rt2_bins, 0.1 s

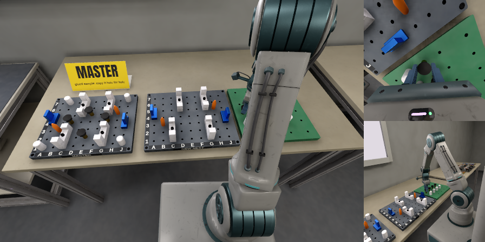R 484 -145 58, 0 0 -100, 89 -46 0, 34. Base. Head -1 54. Camera -4 149 646, 58 -1 -81, -1 -100 0

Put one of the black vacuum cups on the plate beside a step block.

0 128 128 132 128 128 128 255 128 128 128 128 128
